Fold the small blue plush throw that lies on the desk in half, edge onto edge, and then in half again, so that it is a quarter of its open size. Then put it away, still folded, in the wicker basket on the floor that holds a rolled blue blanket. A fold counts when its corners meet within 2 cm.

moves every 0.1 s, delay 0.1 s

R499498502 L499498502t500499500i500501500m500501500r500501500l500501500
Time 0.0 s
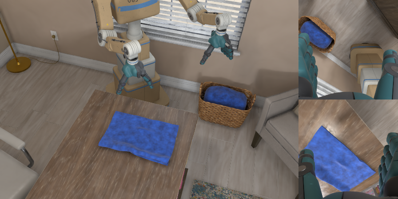C547 R480792544500600500589500545156t500404681i543593684m514593684r486593684l457593684e438754611 L607789607500600500411500455156t500597680i543407683m514407683r486407683l457407683e580751680

R500496499499502500500t500506500i500494500m500494500r500494500l500494500 L495497497499502500500t500494500i500506500m500506500r500506500l500506500
R502493495498504499500t500511500i500489500m500489500r500489500l500489500 L488493491498504500500t500488500i500512500m500512500r500512500l500512500
R504489490497507498500t500511500i500489500m500489500r500489500l500489500 L479488483497507499500t500488500i500512500m500512500r500512500l500512500
R505486485496510497500t500510499i500489500m500489500r500489500l500489500 L471484477496510499500t500490500i500511500m500511500r500511500l500511500
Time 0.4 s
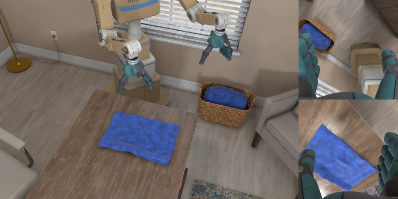C547 R482790542501600498592500540145t500413681i543583684m514583684r486583684l457583684e439752609 L602786603500600497408499461144t500587681i543417684m514417684r486417684l457417684e577751678

R506484482495512497500t500509499i500489500m500489500r500489500l500489500 L466482473495512499500t500490499i500511500m500511500r500511500l500511500
R506483481495513497500t500510499i500489499m500489499r500489499l500489499 L465482471494513499500t500490499i500511500m500511500r500511500l500511500
R507482482495513497500t500510499i500490499m500490499r500490499l500490499 L464482471494514499500t500490500i500511500m500511500r500511500l500511500
R508482482494513497500t500510500i500489500m500489500r500489500l500489500 L465481471494514499500t500489500i500511500m500511500r500511500l500511500
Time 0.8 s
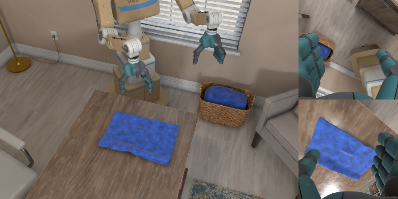C547 R485784533504599491598498521121t500423681i543570683m514570683r486570683l457570683e441746606 L587779589500599489402498480121t500576681i543430684m514430684r486430684l457430684e568748670

R508482482494513497500t500511500i500488500m500488500r500488500l500488500 L465481471494513499500t500489500i500511500m500511500r500511500l500511500
R507482482494513497500t500511500i500488500m500488500r500488500l500488500 L465482471494513499500t500489500i500511500m500511500r500511500l500511500
R508482482494513497500t500511500i500488500m500488500r500488500l500488500 L465482471493513499500t500490500i500511500m500511500r500511500l500511500
R508482483494513497500t500511500i500488500m500488500r500488500l500488500 L465481471493513499500t500489500i500511500m500511500r500511500l500511500
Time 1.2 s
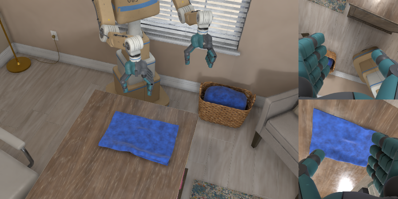C547 R488777523505598481600495501097t500434681i543557683m514557683r486557683l457557683e444739603 L572772576499598481400499500097t500566681i543442684m514442684r486442684l457442684e559743663

R508482483494513497500t500511500i500488500m500488500r500488500l500488500 L466481471494513500500t500489500i500511500m500511500r500511500l500511500
R509482483494513497500t500511500i500495500m500495500r500495500l500495500 L466481472494513500500t500489500i500505500m500505500r500505500l500505500
R508483483495512497500t500511500i500495500m500495500r500495500l500495500 L467482473494513499500t500489500i500505500m500505500r500505500l500505500
R508484485495511497500t500502500i500498500m500498500r500498500l500498500 L469483475494512499500t500498500i500502500m500502500r500502500l500502500
